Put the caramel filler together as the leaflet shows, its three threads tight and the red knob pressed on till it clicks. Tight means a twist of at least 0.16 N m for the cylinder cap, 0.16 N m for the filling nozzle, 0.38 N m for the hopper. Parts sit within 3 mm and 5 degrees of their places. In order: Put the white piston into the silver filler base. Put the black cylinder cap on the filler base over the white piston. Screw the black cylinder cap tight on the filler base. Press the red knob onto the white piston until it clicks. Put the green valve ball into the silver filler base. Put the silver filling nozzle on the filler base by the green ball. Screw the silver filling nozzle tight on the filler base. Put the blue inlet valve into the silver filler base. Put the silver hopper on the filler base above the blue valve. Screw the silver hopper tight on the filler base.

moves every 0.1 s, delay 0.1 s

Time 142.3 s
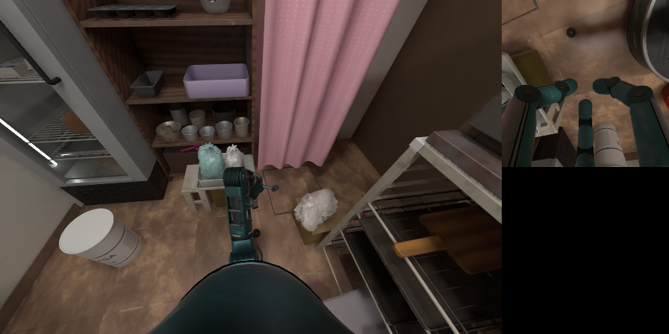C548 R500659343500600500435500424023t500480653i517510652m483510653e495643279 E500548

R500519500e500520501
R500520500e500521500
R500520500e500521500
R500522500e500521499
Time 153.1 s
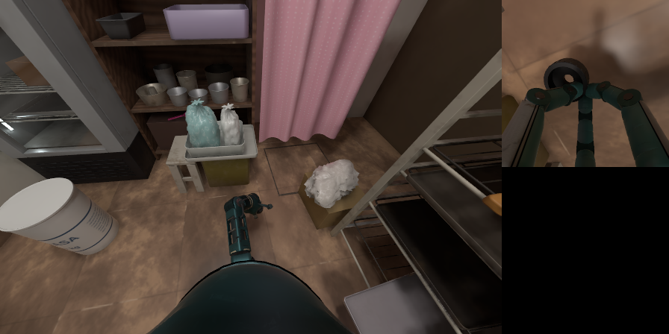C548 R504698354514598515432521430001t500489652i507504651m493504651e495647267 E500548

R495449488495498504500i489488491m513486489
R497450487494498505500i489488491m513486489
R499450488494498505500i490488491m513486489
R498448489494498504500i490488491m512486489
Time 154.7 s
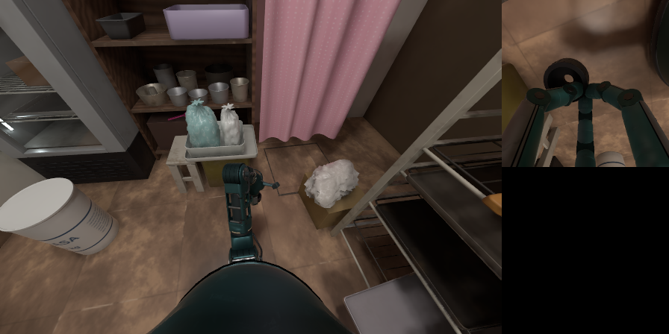C548 R500654343500600500435500424001t500489652i507504651m494504651e494641282 E500548

R500486500i493488493m510485490e500486499
R500483500i493488493m510485490e500483499
R500480500i493488493m510485490e500480500
R500477500i493488494m510485491e500479501
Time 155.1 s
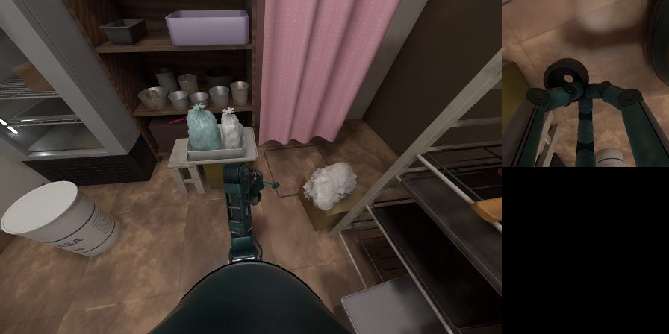C548 R500654343500600500435500424001t500490652i507504651m494504651e494640282 E500548

R500474500i493488494m510485491e500478503
R500475500i494488494m509485491e500478502
R500477500i494488494m509485491e500478501
R500479500i494488494m509485491e500479499
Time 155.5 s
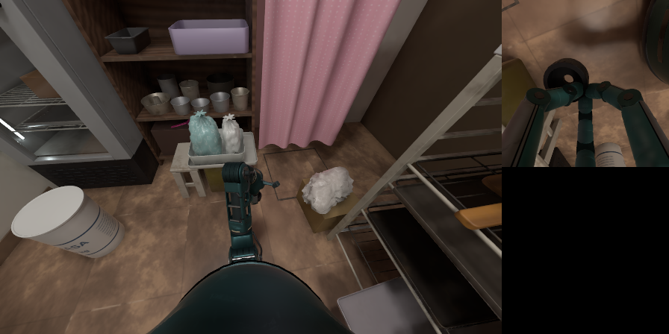C548 R500652343500600500435500424001t500490652i507504651m494504651e494640283 E500548

R500478500i494488494m509485491e500479500
R500479500t500520488i494488494m509485491e500479500
R500479500i494488494m509485491e500479500
R500480500i494488494m509485491e500480499
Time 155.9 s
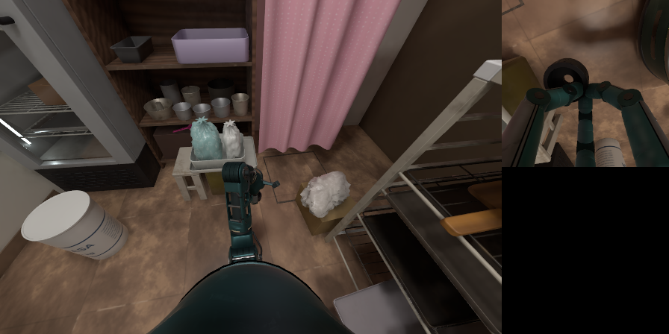C548 R500652343500600500435500424001t500490652i507504651m494504651e494640283 E500548

R500479500i495487494m509485491e500480500
R500480500i495487494m509485491e500480499
R500479500i495487494m509485491e500479500
R500480500i495487494m509485491e500480499
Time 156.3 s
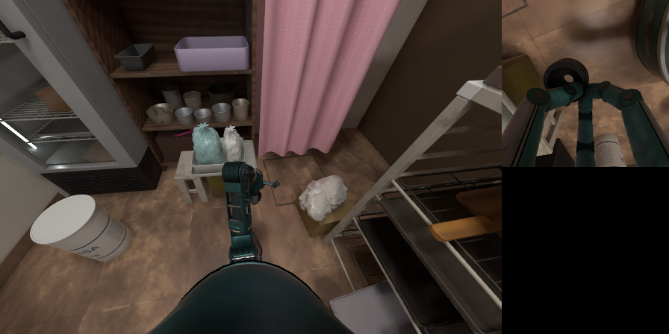C548 R500652343500600500435500424001t500490652i507504651m494504651e494640283 E500548

R500480500i495487494m509485491e500480499
R500479500i495487494m509485491e500480500
R500479500i495487494m509485491e500480500
R500480500i495487494m509485491e500480500
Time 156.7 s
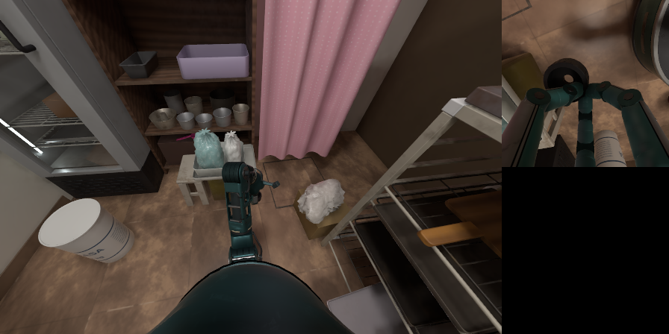C548 R500652343500600500435500424001t500490652i507504651m494504651e494640283 E500548

R500480500i495487494m509485491e500480499
R500479500i495488494m509485491e500479500
R500479500i495488494m509485491e500479500
R500480500i495488494m509485491e500480499
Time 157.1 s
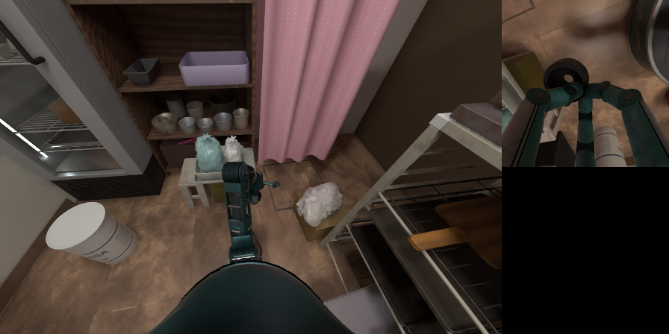C548 R500652343500600500435500424001t500490652i507504651m494504651e494640283 E500548

R500479500i495488494m509485491e500480500
R500479500i495488494m509485491e500480500
R500480500i495488494m509485491e500480499
R500480500i495488494m509485491e500480499
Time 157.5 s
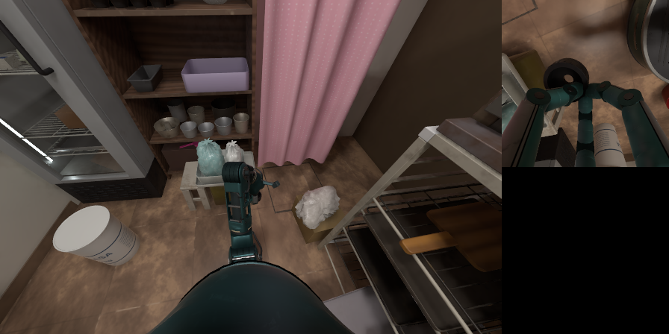C548 R500652343500600500435500424001t500490652i507504651m494504651e494640283 E500548

R500479500i495488494m509485491e500480500
R500480500i495488494m509485491e500480500
R500480500i495488494m509485491e500480499
R500479500i495488494m509485491e500479500
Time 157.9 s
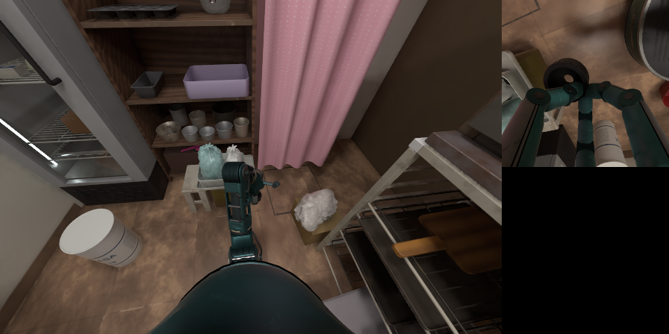C548 R500652343500600500435500424001t500490652i507504651m494504651e494640282 E500548

R500479500i495488494m509485491e500479500
R500479500i495488494m509485491e500479500
R500479500i495488494m509485491e500479499
R500479500i495488494m509485491e500479499
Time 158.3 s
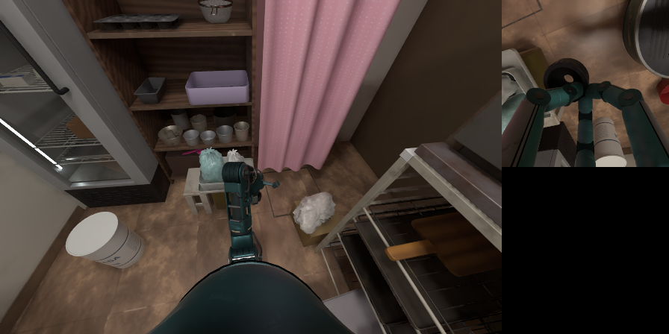C548 R500652343500600500435500424001t500490652i507504651m494504651e494640282 E500548

R500478500i495488494m509485491e500479500
R500478500i495488494m509485491e500479500
R500479500i495488494m509485491e500479500
R500481500i495488494m509485491e500480498
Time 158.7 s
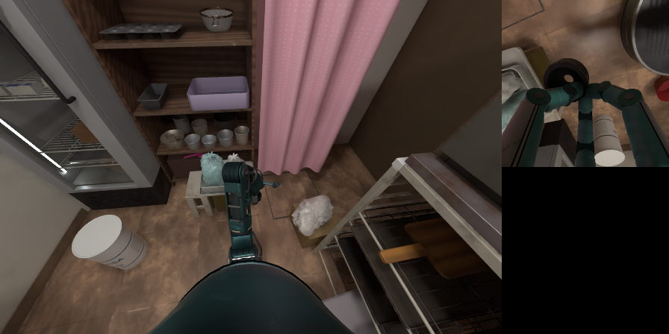C548 R500652343500600500435500424001t500490652i507504651m494504651e494640283 E500548

R500484500i495488494m509485491e501481496
R500487500i495488494m509485491e501484496
R500491499i495488494m509485491e500490498
R500494500i495488494m509485491e500495500
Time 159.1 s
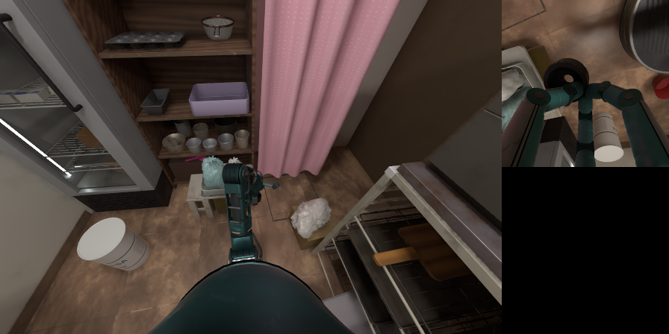C548 R500654343500600500435500424001t500490652i507504651m494504651e494641281 E500548

R500496500i495488494m509485491
Ri495488494m509485491
Ri495488494m509485491
Ri495488494m509485491
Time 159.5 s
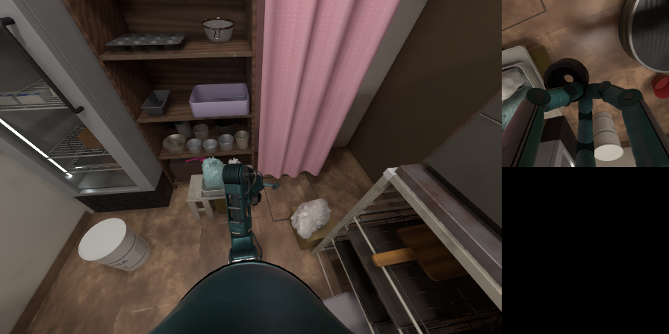C548 R500654343500600500435500424001t500490652i507504651m494504651e494641281 E500548

Ri495488494m509485491
Ri495488494m509485491
R500498500i495488494m509485491
R500496500i495488494m509485491e500496500
R500492500i495488494m509485491e500492499
R500489500i495488494m509485491e500488499
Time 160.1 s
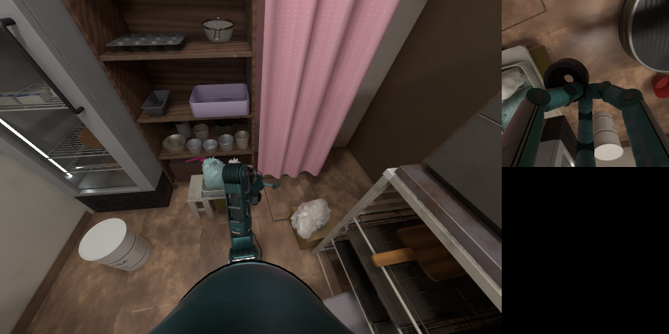C548 R500654343500600500435500424001t500490652i507504650m494504651e494642282 E500548

R500486500i495488494m509485491e500486499
R500484500i495488494m509485491e500483499
R500480500i495488494m509485491e500480500
R500477500i495488494m509485491e500479501
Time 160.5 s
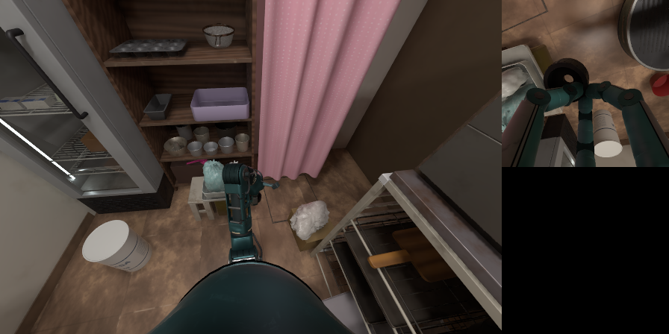C548 R500654343500600500435500424001t500490652i507504650m494504651e494641281 E500548

R500474500i495488494m509485491e500478503
R500475500i495488494m509485491e500478503
R500477500i495488494m509485491e500479501
R500478500i495488494m509485491e500479501
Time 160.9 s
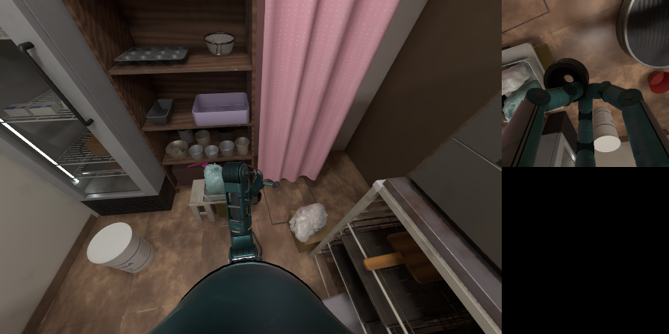C548 R500652343500600500435500424001t500490652i507504650m494504651e494642282 E500548

R500479500i495488494m509485491e500480500
R500481500i495488495m509485491e500480499
R500479500i495488495m509485491e500479500
R500479500i495488495m509485491e500479500
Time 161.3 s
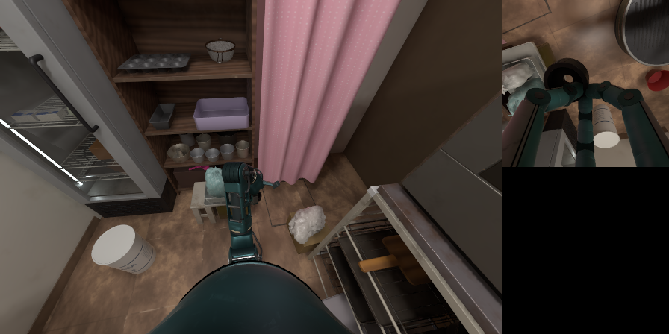C548 R500652343500600500435500424001t500490652i507504651m494504651e494641283 E500548

R500479500i495488494m509485491e500479500
R500479500i495488494m509485491e500479500
R500479500i495488494m509485491e500479500
R500478500i495488494m509485491e500479500
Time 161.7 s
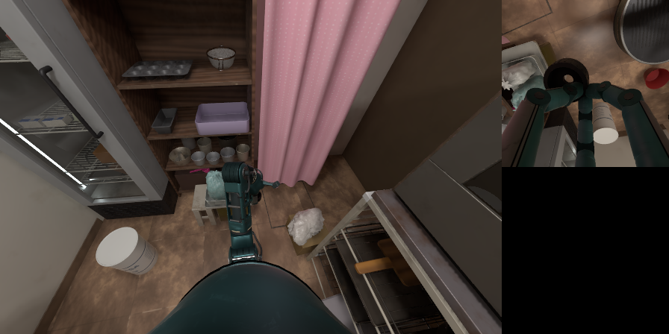C548 R500652343500600500435500424001t500490652i507504651m494504651e494642283 E500548

R500479500i495488494m509485491e500479500
R500480500i495488494m509485491e500480499
R500479500i495488494m509485491e500480500
R500479500i495488495m509485491e500480500
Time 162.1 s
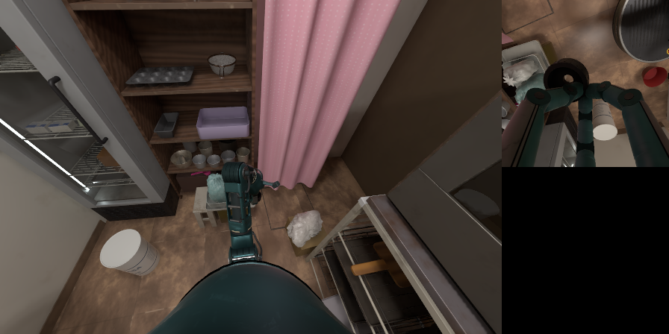C548 R500652343500600500435500424001t500490652i507504651m494504651e494641283 E500548

R500479500i495488495m509485491e500480500
R500480500i495488495m509485491e500480499
R500480500i495488494m509485491e500480499
R500479500i495488494m509485491e500480500
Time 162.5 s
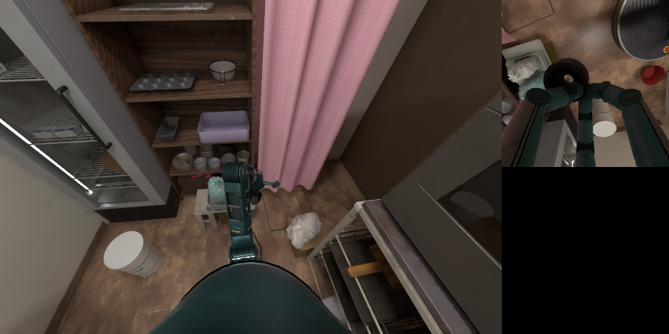C548 R500652343500600500435500424001t500490652i507504651m494504651e494642283 E500548

R500479500i495488494m509485491e500480500
R500480500i495488494m509485491e500480499
R500480500i495488494m509485491e500480499
R500480500i495488494m509485491e500480499
